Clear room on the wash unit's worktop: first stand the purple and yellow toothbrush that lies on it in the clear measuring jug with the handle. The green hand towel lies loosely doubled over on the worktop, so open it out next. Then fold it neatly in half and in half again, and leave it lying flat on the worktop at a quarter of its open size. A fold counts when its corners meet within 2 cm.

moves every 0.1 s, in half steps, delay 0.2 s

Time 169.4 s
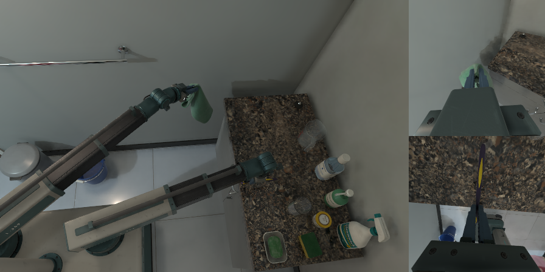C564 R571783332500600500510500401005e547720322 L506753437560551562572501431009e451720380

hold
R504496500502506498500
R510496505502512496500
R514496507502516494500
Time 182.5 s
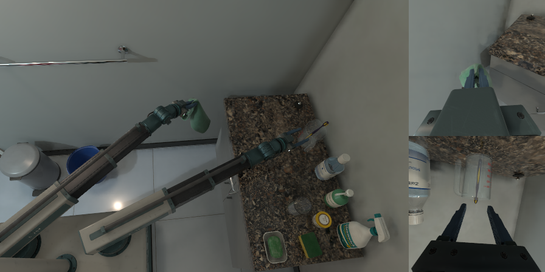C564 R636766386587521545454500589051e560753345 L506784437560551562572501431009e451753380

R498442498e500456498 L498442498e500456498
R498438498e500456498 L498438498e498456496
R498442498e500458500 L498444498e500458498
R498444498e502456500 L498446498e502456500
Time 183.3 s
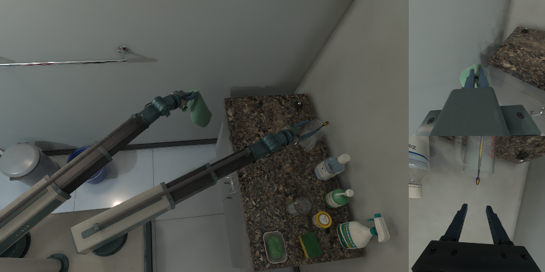C564 R636745386587520545454500589045e559734345 L506764437560549563572501431009e451734380

R498446498e502456500 L498446500e502456500
R496446498e502456500 L498448500e502456500
R496448498e502458500 L498448498e502458500
R498446498e502456500 L498444498e500456498
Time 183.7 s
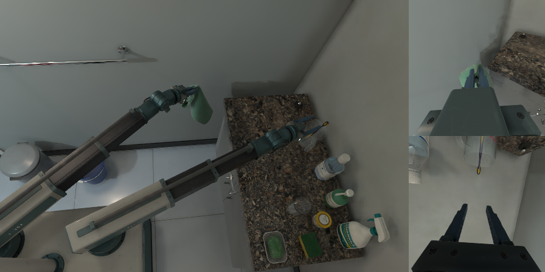C564 R636735386587519545454500589045e559724345 L506754437560549563572501431009e451724379

R498446498e504458500 L498446498e500458500
R498446498e502456500 L496448498e500456500
R498444498e502456500 L496446498e500456500
R498444498e502458500 L498444498e500458500
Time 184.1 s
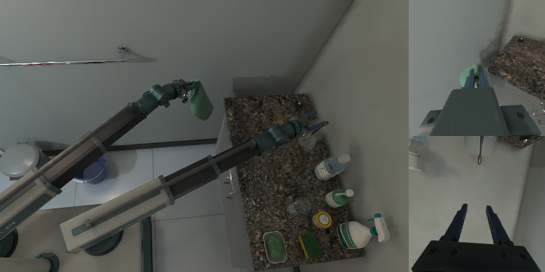C564 R636725385587520545454500589045e559714345 L506744437560549563572501431009e451714380

R498446498e502456500 L498444498e502456500
R498448498e502458500 L498446498e502458500
R498452498e502458500 L498452498e504458502
R498460498e504458502 L498462498e506458504
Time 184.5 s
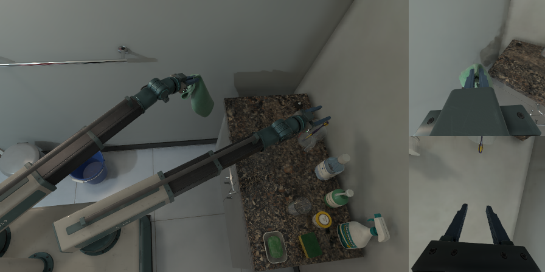C564 R636715386587520545454500589045e559704345 L506734437560549563572501431009e450704379

R498470498e502472500 L498472498e504472502
R496482498 L498484500
hold
hold
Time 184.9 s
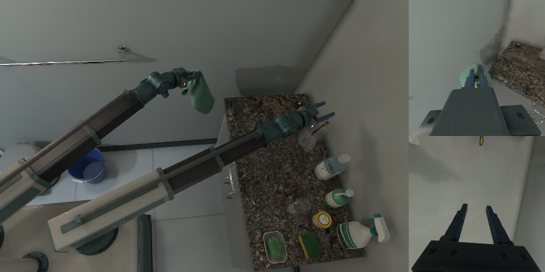C564 R636709385587521545454500589045e560695345 L506727437560551562572501431009e451695380

R498494498 L496494498
hold
hold
L498494498
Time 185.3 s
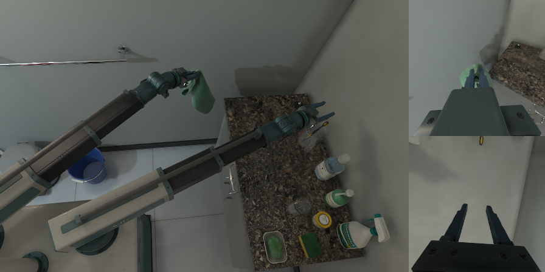C564 R636709386587521545454500589045e559695345 L506727437560551562572501431009e451695380

hold
hold
hold
hold
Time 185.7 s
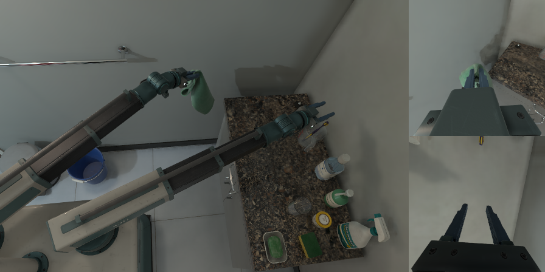C564 R636709386587521545454500589045e559695345 L506727437560551562572501431009e451695380

hold
hold
R484496505500496502506 L492490495500502498500
R467500510498490502500 L486486495502506496500
R457500511498488502500 L482484495504508496500
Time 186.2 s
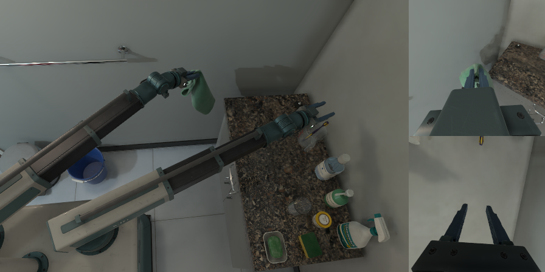C564 R636709386586521546453500588045e559695345 L506727437560551562572500430009e451695380

R453502513500486502500 L482486493504508496500
R449502516500484504500 L482488493502510496500
R447502518498484502497 L482488493502510496500
R443502518498482502500 L479488492502512496500
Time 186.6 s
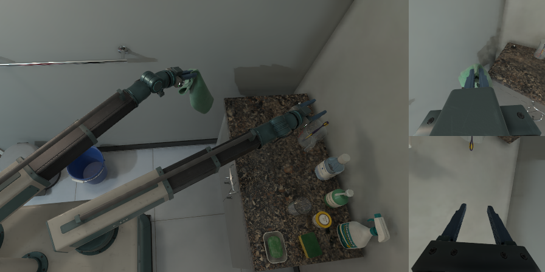C564 R627710389581524553445500584051e554695344 L503725436565548559567500426009e446695380

R439504518498482504500 L477486490504514496500
R437504517498480504507 L477486490504514494500
R435504517498478504500 L479486490502514494500
R433504517496478504500 L477486490502516494500
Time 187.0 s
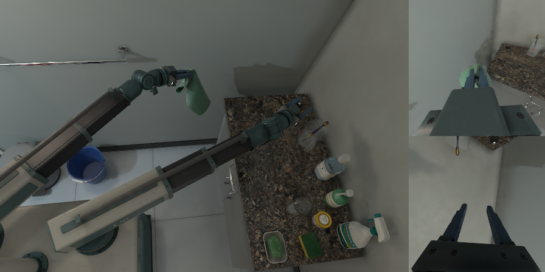C564 R614712393573527563434500576048e547695342 L499723435571545554560500420009e438695381

R432504519496478502500 L475484488504516494500
R431504517498476502500 L473484488504516494500
R429504515496474504500 L473484488502516494500
R427504515496474504500 L473482488502518494500
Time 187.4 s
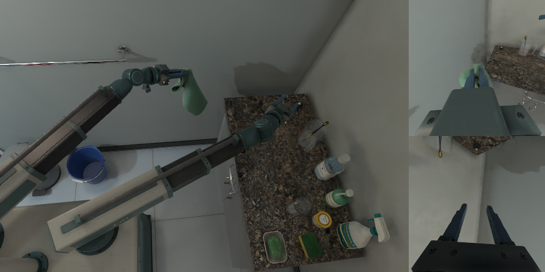C564 R600714398561529574423500563048e540695339 L494721433579541546551500414009e430695383

R425504514496474504500 L473482490504518494500
R423504516496472502500 L473484490502518494500
R423504516496472502500 L471484488503518492500
R422506518496470502500 L471482488503518492500
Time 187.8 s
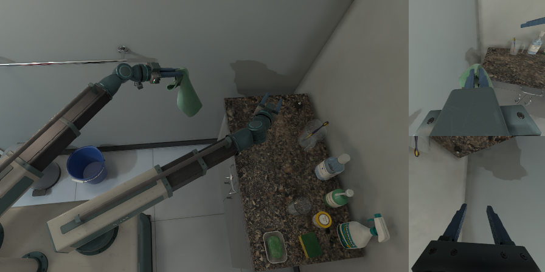C564 R583716402544533583412500547048e534695337 L488718431585537537540500408009e421695386

R422504518496470502500 L471482488502518494500
R423504514496470502500 L473482486502518494500
R421504510496470502500 L473482488503518492500
R421504508496468502500 L471482488501520492500
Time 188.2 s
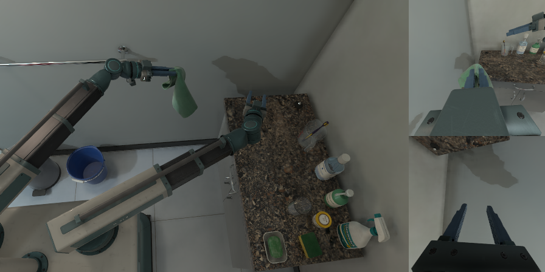C564 R567718406524536590403500526048e530695337 L482715429591532526527500404009e413695390

R423504506496468502500 L471482488500520494500
R423504506496468500500 L471482486500518494500
R423504506496468500500 L471482488500518494500
R425502507496468500500 L471482488500520494500
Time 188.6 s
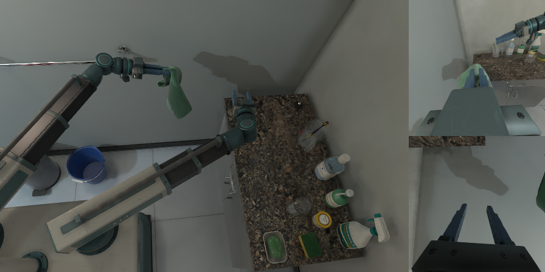C564 R550720409502539592400500503048e527695337 L476712427595527514514500401009e406695395

R425502507496468500500 L471482488500518494500
R425502507496466500500 L469482488501518492500
R427502507496468500500 L469482488500518494500
R429502505496468500500 L473484490500518494500
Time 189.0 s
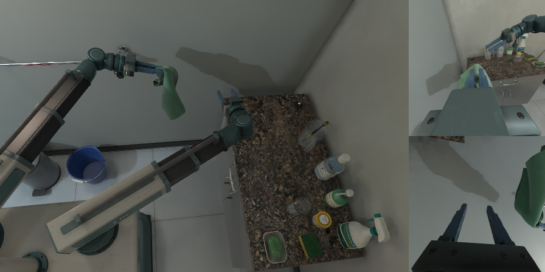C564 R533721411480541589402500479048e525695340 L470710424597523501501500400009e399695400

R432500503498468500500 L475484488500518494500
R434500503498470498500 L475482488500516494500
R434500503498470498500 L475482488498516494500
R438500501498470500500 L477484488498516494500
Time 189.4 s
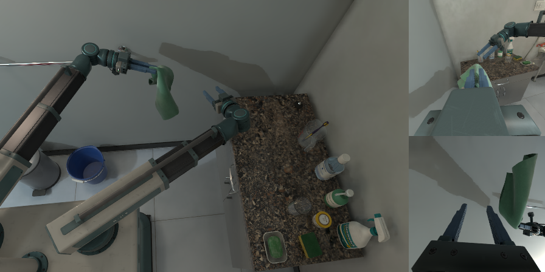C564 R518722413460543581410500456048e523695346 L464707423598518489489500401009e394695405

R440500500498470500500 L477486490500516494500
R442500498498472498500 L477486490500514494500
R446498498498474498500 L477486490498514496500
R448498500498474500500 L477486490498514496500
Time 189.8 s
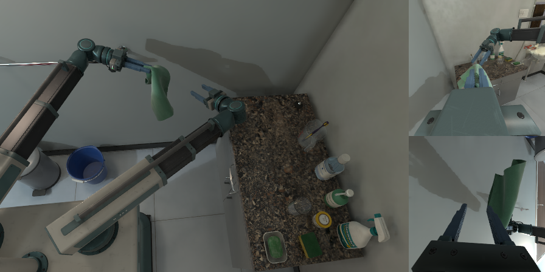C564 R505723414443545569422500437048e521695353 L459704421597514478478500402009e391695410

R450498500500476500500 L479486492498512494500
R452500498500478498500 L480488493498512494500
R456498495500478498500 L480488493498512496500
R462496495498480498500 L483488491498510496500
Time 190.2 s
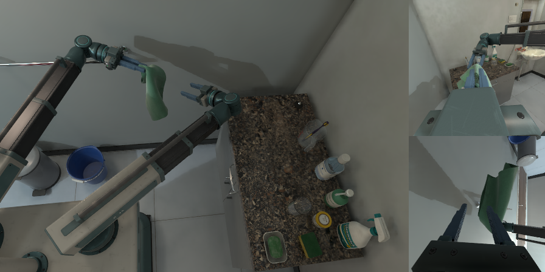C564 R494724414432546557436500423048e518695360 L455702420595511470469500405009e388695414

R468498498498484500500 L485488491500510498500
R482496497500490500500 L490492493500506498500
R492496497
hold
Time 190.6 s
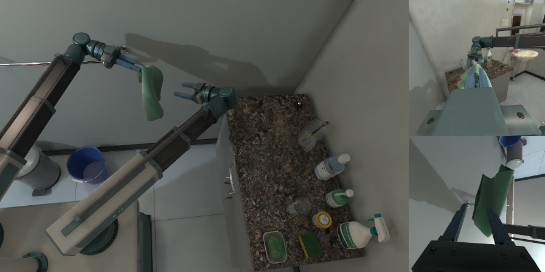C564 R486725414425547547447499415048e515695366 L451701419593509463463500407009e386695417

hold
hold
hold
hold
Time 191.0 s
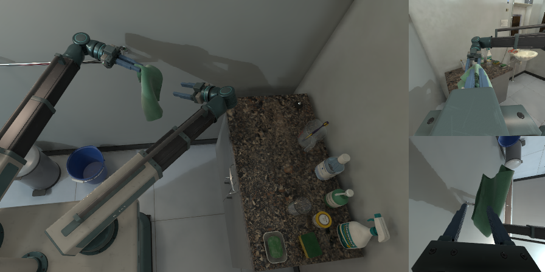C564 R486724414425547547447500415048e515695366 L451701419593509463463500407009e386695417

L496494496
hold
hold
hold
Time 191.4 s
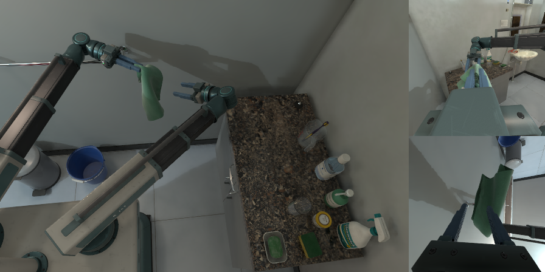C564 R486724414425547547447500415048e515695366 L451701418593508463463500407009e386695417

hold
R498498496
hold
R498496498500500500500
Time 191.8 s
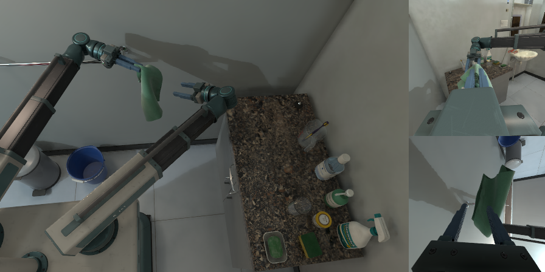C564 R486724414425547547447500415048e515695366 L451701418593508463463500407009e386695417

R498496498
hold
hold
hold
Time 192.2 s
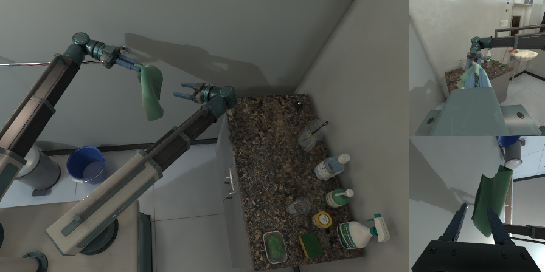C564 R486725414425547546447499415048e515695366 L451701418593508463463500407009e386695417

hold
hold
hold
hold
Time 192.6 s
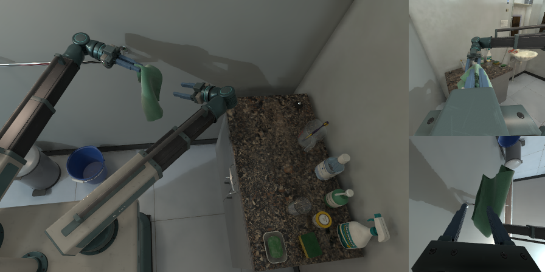C564 R486725414425547546447499415048e515695366 L451701418593508463463500407009e386695417

hold
hold
hold
hold
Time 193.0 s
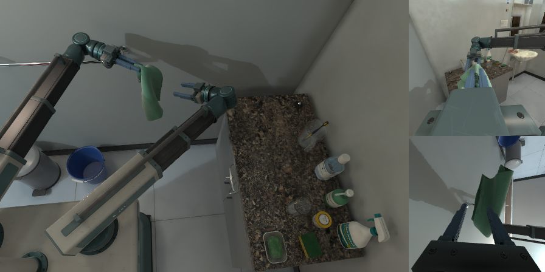C564 R486725414425547546447499415048e515695366 L451701418593508463463500407009e386695417

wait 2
L498496496506502496500
L498496494515502493500
L498496496519502491500
L498496496521502491500
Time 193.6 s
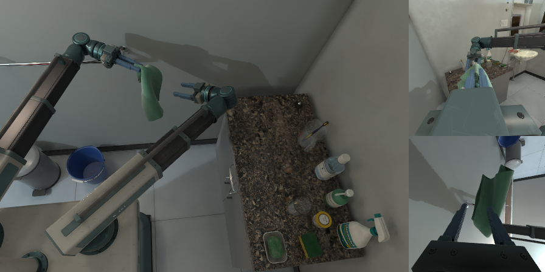C564 R486725414425547546447499415048e515695366 L451701418593508463463502407009e386695417

L498496496525504490500
L498496496527504488500
L498496498529502488500
L496496498531502488500
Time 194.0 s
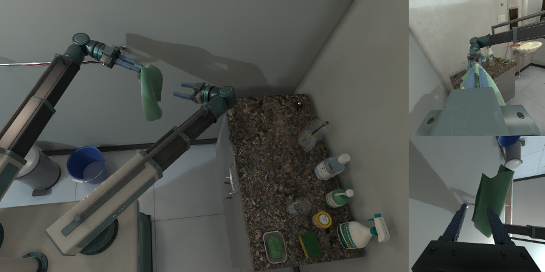C564 R486725414425547546447499415048e515695366 L451701418592508463462519410009e386695417

L496496498533502486500
L498496498533502486500
L498496498533504486500
L498496496533504486500
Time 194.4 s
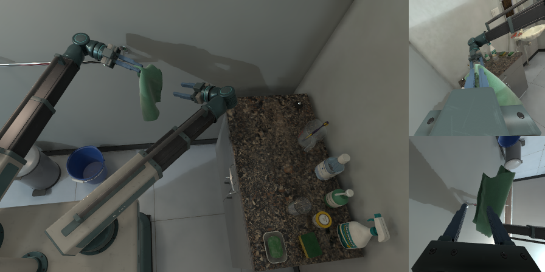C564 R486725414425547546447499415048e515695366 L451701418593508463463542417009e386695417

L498496496533502486500
L498496496533502486500
L498496498533504486500
L498496498533504486500
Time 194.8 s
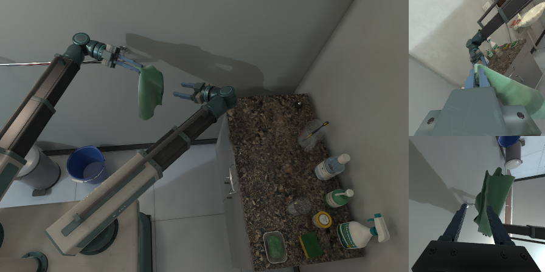C564 R486725414425547546447499415048e515695366 L451701418593508463467565431009e386695417

L498496496533502486500
L496496496531502486500
L496496498529502488500
L498496498527502490500
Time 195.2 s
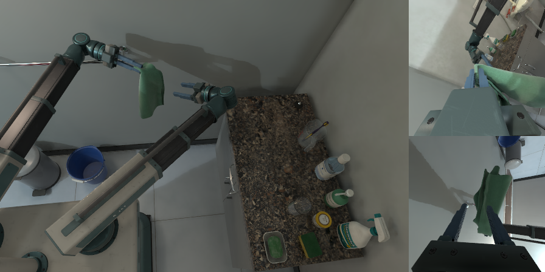C564 R486725414425547546447499415048e515695366 L451701418593508463473583451009e386695417

L498496498525502490500
L498494498523502490500
L496494498521502491500
L496496498517502493500
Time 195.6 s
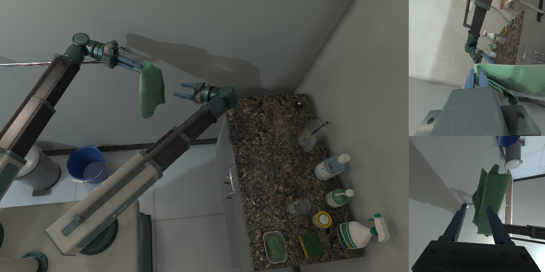C564 R486725414425547546447499415048e515695366 L451701418593508463479593469009e386695417

L496496498510502497500
L498496498504500498500
hold
hold
